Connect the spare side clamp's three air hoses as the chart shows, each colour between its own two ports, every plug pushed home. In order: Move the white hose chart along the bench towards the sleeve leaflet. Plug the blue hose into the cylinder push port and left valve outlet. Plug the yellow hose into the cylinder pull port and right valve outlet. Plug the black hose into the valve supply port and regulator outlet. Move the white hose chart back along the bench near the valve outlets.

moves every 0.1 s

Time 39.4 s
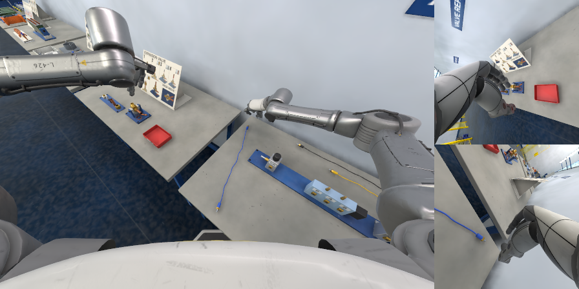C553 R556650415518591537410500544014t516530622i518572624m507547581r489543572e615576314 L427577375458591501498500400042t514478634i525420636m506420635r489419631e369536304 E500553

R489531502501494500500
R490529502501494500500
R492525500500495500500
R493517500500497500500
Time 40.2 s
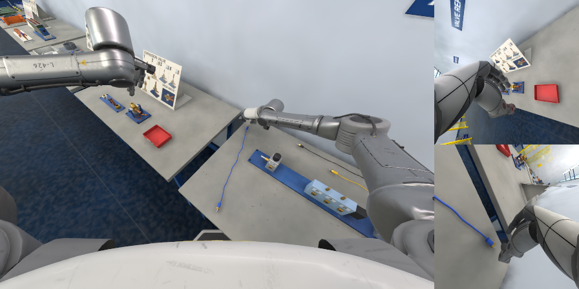C553 R552664416515590540406500535014t516530622i518572624m507547581r489543572e606582318 L427577375458591501498500400042t514478634i525420636m506420635r489419631e369536304 E500553

hold
hold
R500509498500501500500
R502519497500502500500
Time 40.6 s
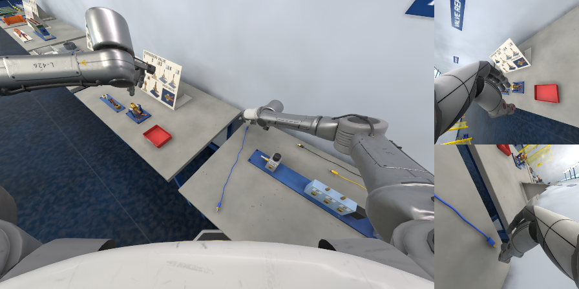C553 R552667416515591539407500536014t516530622i518572624m507547581r489543572e606583318 L427577375458591500498500400042t514478634i525420636m506420635r489419631e370536304 E500553

R503523496500502500500
R503522497
R502517497501501500500
R500511498
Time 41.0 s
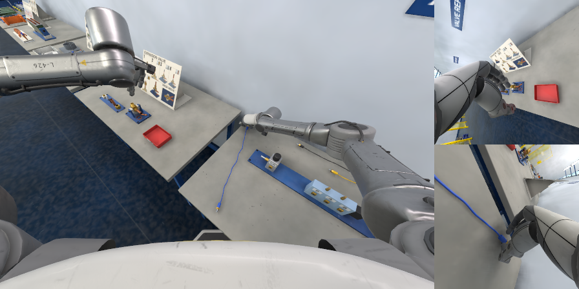C553 R553676416516591539408500538014t516530622i518572624m507547581r489543572e602588317 L427577375458591500498500400042t514478634i525420636m506420635r489419631e369536304 E500553

R500508498
R500507498
hold
hold
hold
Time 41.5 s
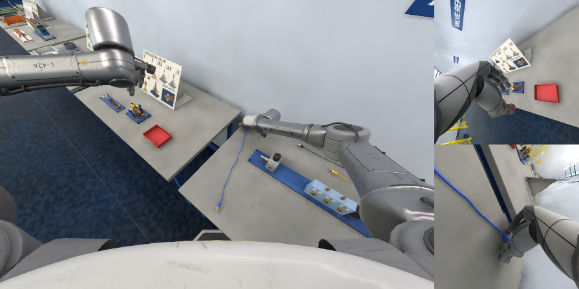C553 R553678416516590540408499538013t516530622i518571623m507547581r489543572e601590317 L427577375458591501498500400042t514478634i525420636m506420635r489419631e370536304 E500553

Rt500504500i500497500
R500500497t501505500i501495500
Rt501505500
Rt501505500i501495500
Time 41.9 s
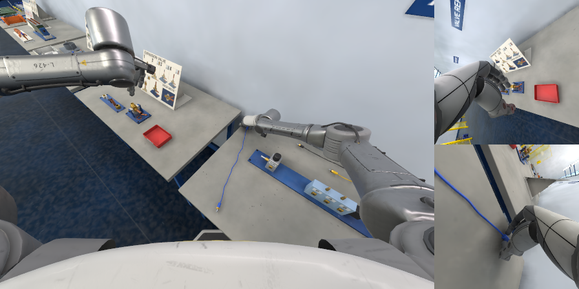C553 R553678416516590540408499538007t517534622i518568623m507547580r489543572e601590317 L427577375458591500498500400042t514478634i525420636m506420635r489419631e370536304 E500553

Rt501505500i500496500
Rt501505500i500496500
Rt501505500i500496500
Rt500501500i500500501
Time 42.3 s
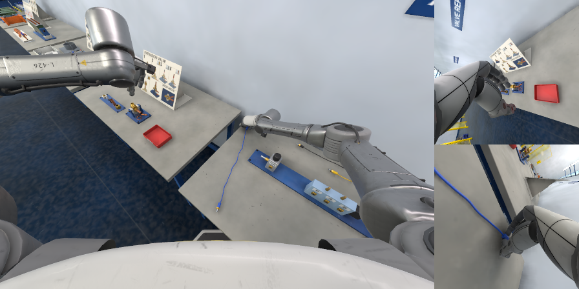C553 R553678416516590540408499538001t518539623i518565624m507547580r489543572e601590317 L427577375458591501498500400042t514478634i525420636m506420635r489419631e370536304 E500553

Rt501511496i502489495m500500498r500500498
Rt502522490i504479488m500500496r500500497
Rt503529484i506472481r500500497
Rt503529484m500500497r500500497
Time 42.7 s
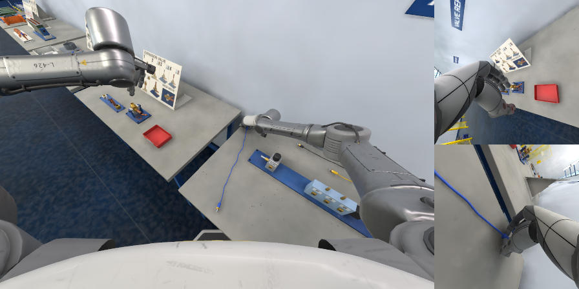C553 R553678416516590540408499538000t518541622i520564623m507547577r489544569e601590317 L427577375458591500498500400042t514478634i525420636m506420635r489419631e370536304 E500553

Rt504529484i505472482m500500497r500500497
Rt504530484m500500497r500500497
Rt504530484m500500497r500500497
Rt504530484i506473482m500500497r500501497
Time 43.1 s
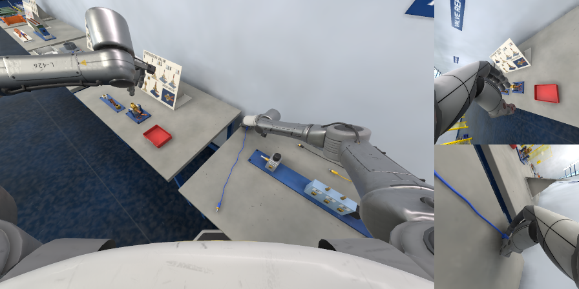C553 R553678416516590540408499538000t518540622i519563623m507547573r489544565e601590317 L427577375458591501498500400042t514478634i525420636m506420635r489419631e370536304 E500553

Rt504530483m500500497r500501497
R500497498t504530483m500500497r500501497
R500489497t504530483m500501497e503491503
R498480496t503528485i505475484r500501498e507489502
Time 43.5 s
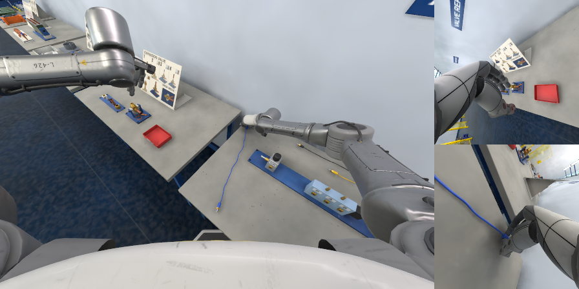C553 R553675416516590540408500538000t518540622i519563623m507548569r489545561e602589317 L427577375458591500498500400042t514478634i525420636m506420635r489419631e370536304 E500553

R496475493t502523489i504479488m500501498r500501498
R492470488t502518492i503484492m500501497r500501498
R489463483t502516493i502486493m500501498r500501499
R486458480t502519492i502483491r500501500
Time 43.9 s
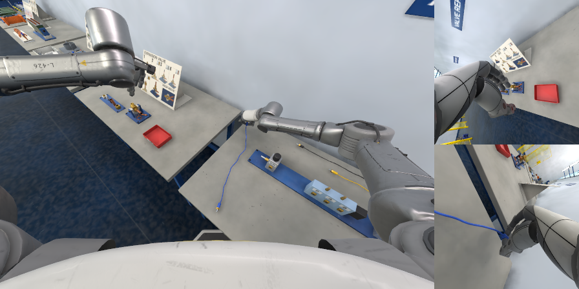C553 R549661411516590540408500538000t518540622i520563623m507549566r489546559e609585314 L427577375458591500499500400042t514478634i525420636m506420635r489419631e369536304 E500553

R485456478499500500500t503522490i503480489m500500501
R484457474t503525487i504477486
R484459470500501500500t504527485i506475484
R484464465500504500500t504530483i506473482
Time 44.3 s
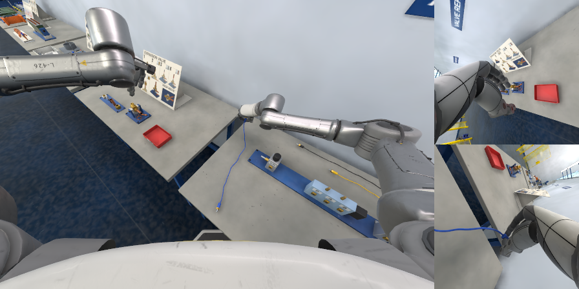C553 R542643399517590540408500540000t518540623i519563623m507549567r489547560e618581310 L427578375458591500499500400042t514478634i525420636m506420635r489419631e369536304 E500553

R485468461499509500500t504530483
R485472458499513500500t504530483
R486475456499514500500t504530483
R486477455499514500500t504530483
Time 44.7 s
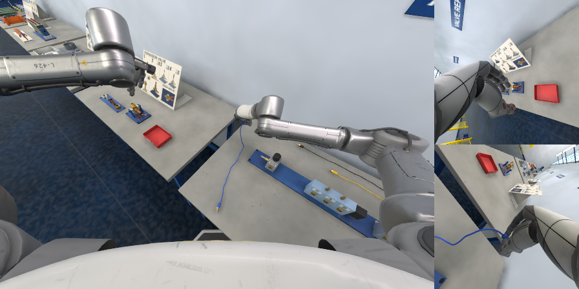C553 R536631381523591535417500556000t518541623i519563623m507549567r489547560e621584306 L427577375458591500499500400042t514478634i525420636m506420635r489419631e369536304 E500553

R486479454500513500500t504530483e496507500
R487480455500512500500t504530483
R489482459499511499500t504530483
R490486467499509499500t504530483
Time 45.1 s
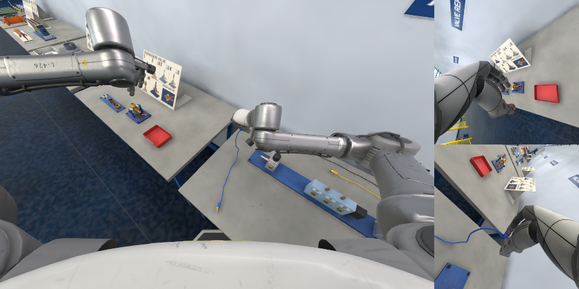C553 R531623363529590532428499570000t518541623i519563623m507549567r489547560e620587306 L427577375458591500499500400042t514478634i525420636m506420635r489419631e370536305 E500553

R493490476499507499500t504530483
R496494485499504499500t504530483
R498498493t504530483
Rt504528485i506474484
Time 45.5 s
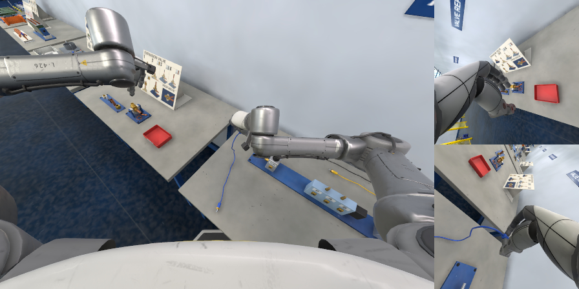C553 R529621358531590530432499573000t518541623i519563623m507549567r489547560e617589307 L427577375458591500498500400042t514478634i525420636m506420635r489419631e370536305 E500553

Rt503523488i504479488m500500499
Rt502518492i503484492m500501498r500501499
Rt502514494i503487494m500501499
Rt502514494 B495500494
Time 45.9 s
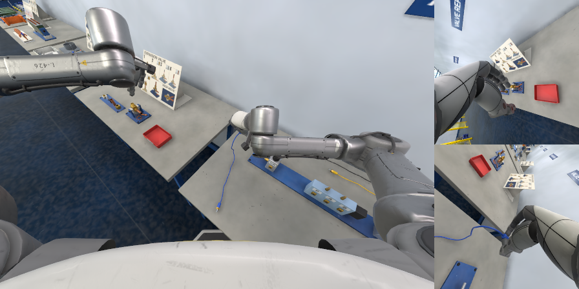C553 R529621358531590529432500573000t518541623i520564623m507550566r489547559e617589308 L427577375458591500499500400042t514478634i525420636m506420635r489419631e370536304 E500553

Rt502514494i502487494m500499501r500499501 B485500482
B474500470
B464500458
B455500448
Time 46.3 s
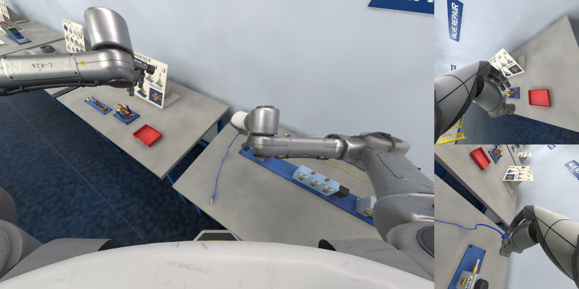C553 R530621357531590529432500573000t518540623i519564623m507549567r489547560e615588311 L427577374458591500498500400042t514478634i525420636m506420635r489419631e368535303 E500553

B447500439
B442501432
B438502427
B435502424
